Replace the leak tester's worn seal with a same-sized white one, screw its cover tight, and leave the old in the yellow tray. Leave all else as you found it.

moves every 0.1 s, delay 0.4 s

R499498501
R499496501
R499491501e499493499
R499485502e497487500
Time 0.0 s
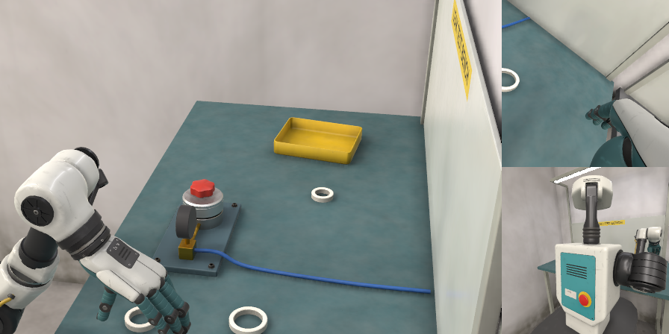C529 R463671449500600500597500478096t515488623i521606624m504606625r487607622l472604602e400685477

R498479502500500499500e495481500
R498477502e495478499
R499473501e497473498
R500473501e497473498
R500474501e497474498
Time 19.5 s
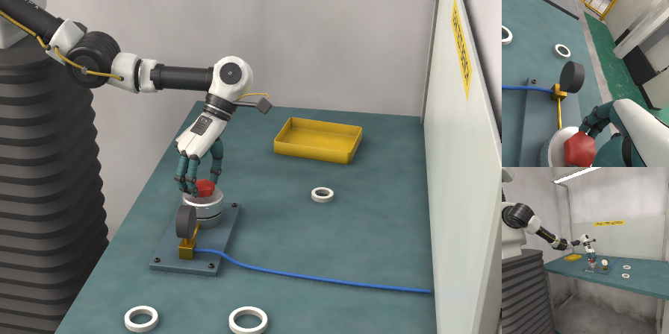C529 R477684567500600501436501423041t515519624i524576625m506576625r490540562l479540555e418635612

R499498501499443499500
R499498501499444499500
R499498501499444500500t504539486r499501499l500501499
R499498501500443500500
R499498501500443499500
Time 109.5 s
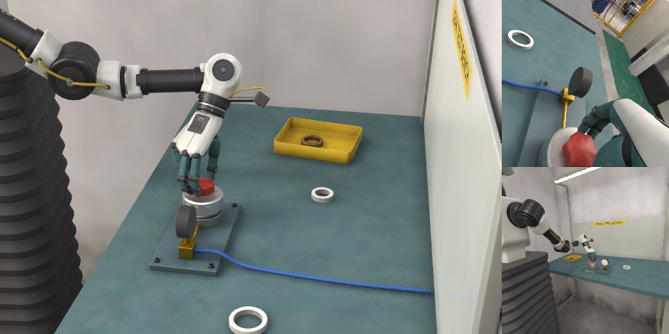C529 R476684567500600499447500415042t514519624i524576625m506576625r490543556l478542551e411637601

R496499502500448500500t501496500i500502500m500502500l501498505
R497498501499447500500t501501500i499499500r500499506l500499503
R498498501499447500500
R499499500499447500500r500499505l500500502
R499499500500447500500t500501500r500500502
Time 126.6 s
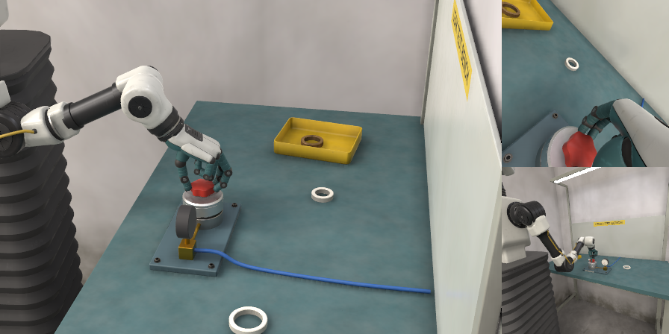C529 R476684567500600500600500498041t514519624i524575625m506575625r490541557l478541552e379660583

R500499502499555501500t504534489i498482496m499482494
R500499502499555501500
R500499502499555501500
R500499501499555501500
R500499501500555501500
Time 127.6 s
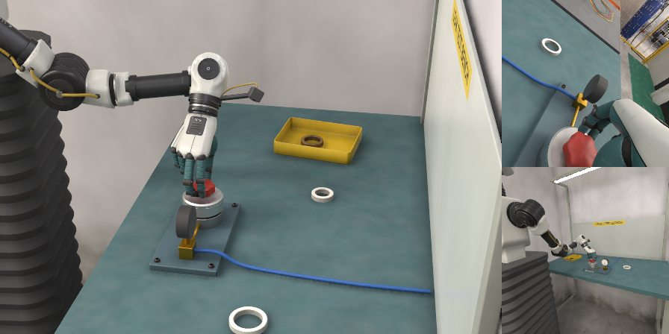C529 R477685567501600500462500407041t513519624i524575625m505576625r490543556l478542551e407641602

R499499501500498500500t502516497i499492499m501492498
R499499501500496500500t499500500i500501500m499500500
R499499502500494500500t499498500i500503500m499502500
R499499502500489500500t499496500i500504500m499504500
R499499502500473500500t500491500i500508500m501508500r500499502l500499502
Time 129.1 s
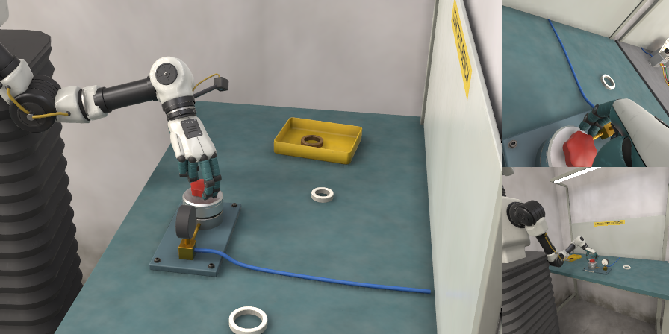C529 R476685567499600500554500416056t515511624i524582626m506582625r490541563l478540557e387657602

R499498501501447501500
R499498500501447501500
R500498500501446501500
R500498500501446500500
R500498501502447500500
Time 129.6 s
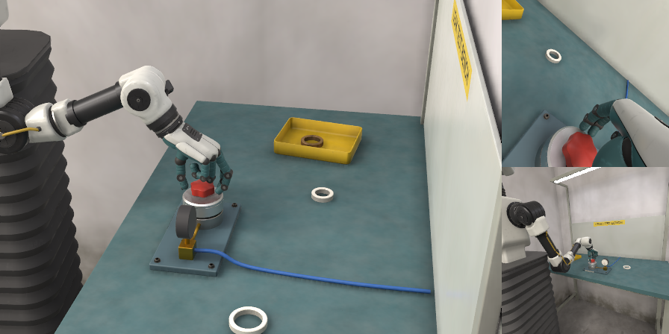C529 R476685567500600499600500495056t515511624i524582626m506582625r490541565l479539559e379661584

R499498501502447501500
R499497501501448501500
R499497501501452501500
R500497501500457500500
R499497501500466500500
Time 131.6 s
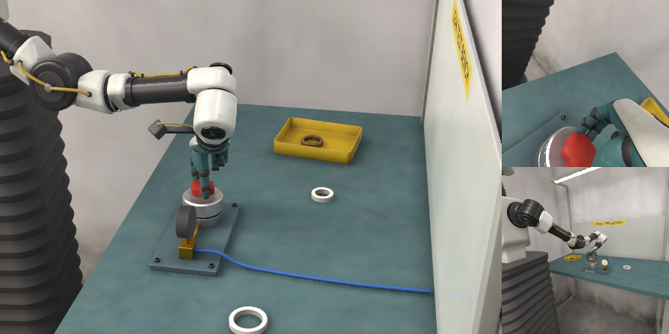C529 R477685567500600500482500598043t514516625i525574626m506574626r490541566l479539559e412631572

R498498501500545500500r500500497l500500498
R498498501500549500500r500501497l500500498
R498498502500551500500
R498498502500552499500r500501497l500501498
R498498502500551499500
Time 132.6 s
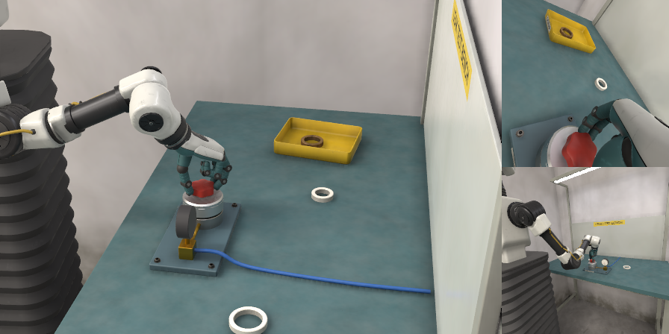C529 R476685566500600500590500543041t514519624i524575625m506575625r490541557l478541552e382656570

R499498503499537500500
R500497502499526500500
R500497502499521500500
R499497502500521500500
R500497502500521500500
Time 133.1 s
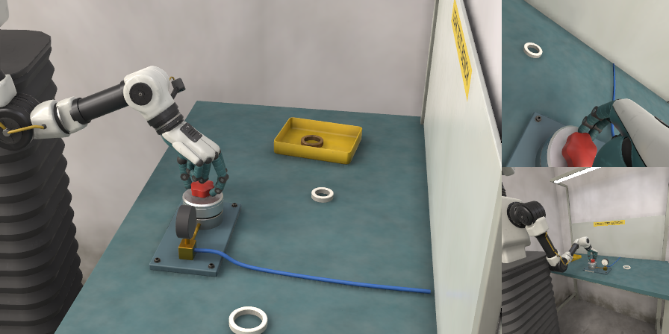C529 R476685567500600500591500458041t514519624i524575625m506575625r490542556l478541551e380661592

R500497503499520500500
R500497503499521500500
R500497502500521500500t507539486r499501499
R500497502500521500500
R499497502500520500500
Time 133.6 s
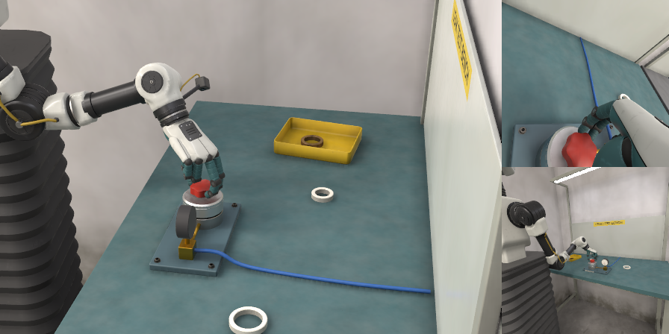C529 R476685567500600500568500427041t513519624i524575625m506574625r490542556l478541551e383659600

R500497502500520500500
R499497502500519500500
R499497502499515500500t512540486
R498497502499511501500
R498497502500508501500t515539486m498477492
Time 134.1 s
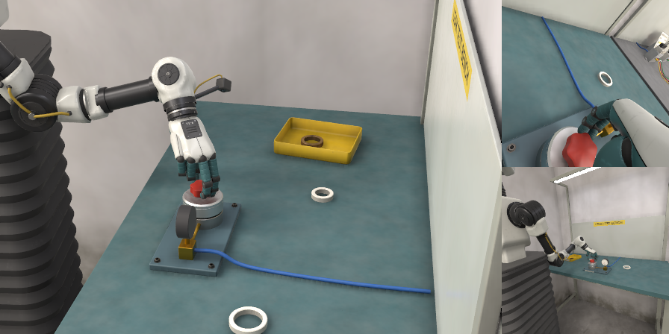C529 R476685567500600500538500408041t511519624i524574625m507575625r490543556l478542551e389656603

R498497501500508500500
R499498501500498500500t517540486
hold
hold
R499498501
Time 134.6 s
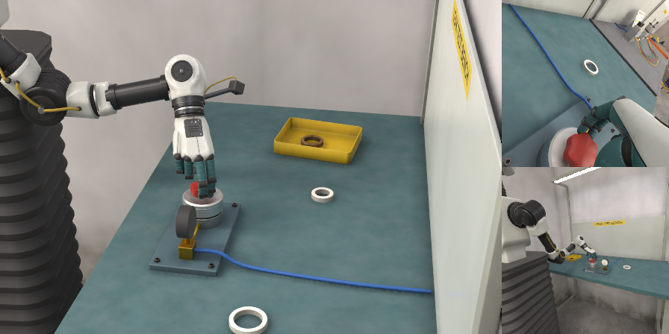C529 R477685567500600500519500402040t508519624i525574625m507576625r490543556l478542551e393653604

Rt517540485m499478492
R499498501500501500500t509521496i498489498m499488497
R499498501500500500500t499500500i500500501m500499500
R499498502499499500500t500498500i500502500m500502500
R499498502499498500500t500496500i500504500m500504500
R499498502500498500500t502490499i500510499m500510499r500499502l500499502
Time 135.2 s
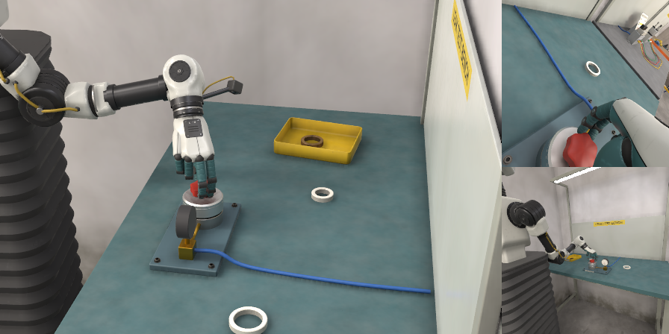C529 R477685567500600500523500403041t511518624i525574625m506575625r490543556l478542551e393653604

R499498501500498500500t504480499i500522499m500522499r501497503l500499504
R499492500500498500500t504485500i499515500m500515500r500499505l500499503
R499480500t503492501m500507500r500499503l501499505
R498469501500498499500t502500501i499499500m500498500r500501505
R494464503500494500500r500499505l501499504
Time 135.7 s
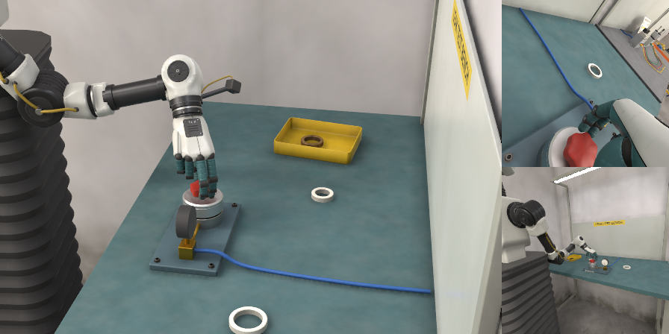C529 R477685567500600499526499404056t511511624i525582626m506583625r490542557l478541552e392653604

R490462504500489500500
R487461504500485500500r500500502
R485466504500483500500r500500501
R485474504500482500500
R489484503500485500500
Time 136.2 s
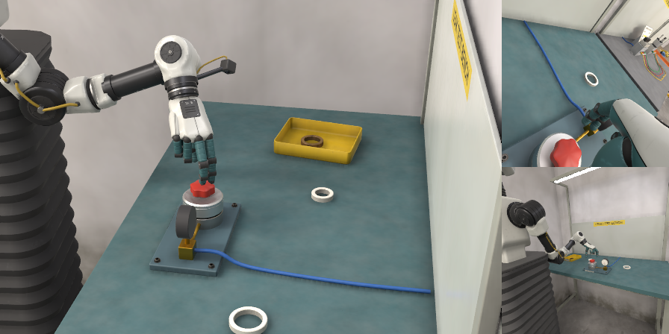C529 R475673567500600499533499406078t515500625i524593626m506594625r490541564l479539559e393653605

R494493502
R498497501499498501500
hold
R500498501500500500500
hold
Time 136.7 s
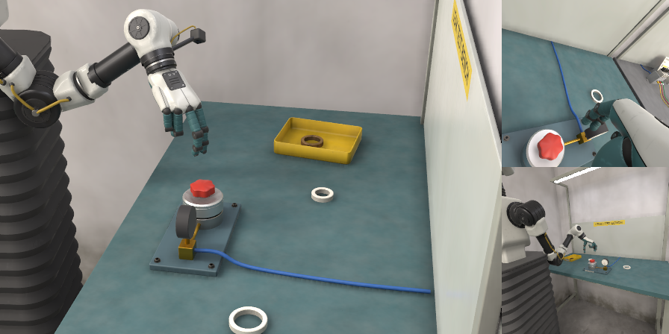C529 R469660569501600499558499418078t515500625i524593625m506593625r490540566l479539559e390655606

R499498501
hold
hold
hold
hold
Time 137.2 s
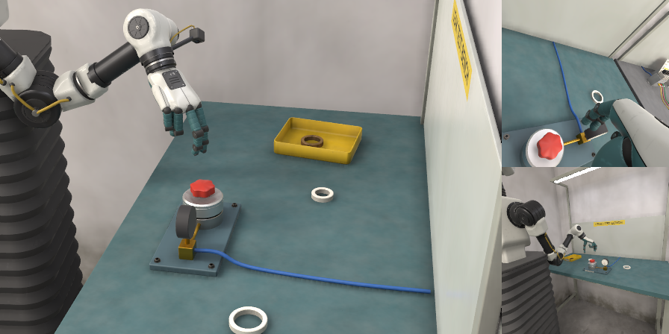C529 R469660569500600499558499419078t515500625i524593625m506593625r490540566l479539559e390655606

hold
hold
hold
hold
hold
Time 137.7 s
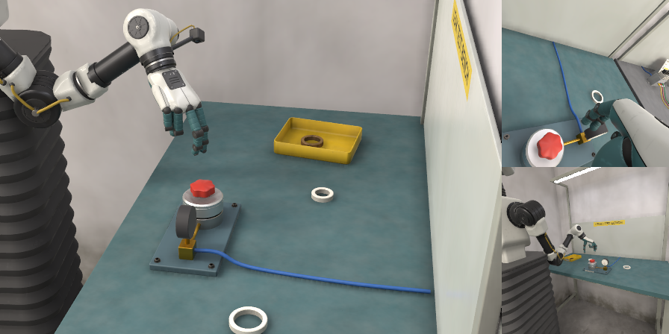C529 R469660569500600499558499419078t515500625i524593625m506593625r490540566l479539559e390655606

hold
hold
hold
hold
hold
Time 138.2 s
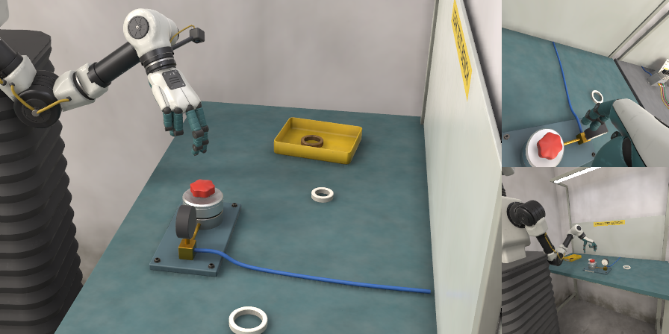C529 R469660569500600499558499419078t515500625i524593625m506593625r490540566l479539559e390655606

done
